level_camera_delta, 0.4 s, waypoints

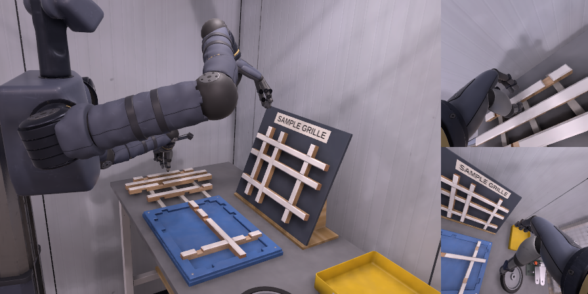R 83 220 1036, 0 100 0, 97 0 26, 96, tips 15 -12 123, 21 106 124, 4 106 125, -13 107 122, -28 104 102. L -237 658 1592, 0 100 0, 48 0 -88, 30, tips 15 -25 124, 24 -70 126, 6 -69 125, -10 -40 66, -21 -39 60. Camera 712, 1 33 95, 100 -3 0

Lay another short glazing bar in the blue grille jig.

R500500499 L497506505501499500499t499500500m500501500r500500500l500500500
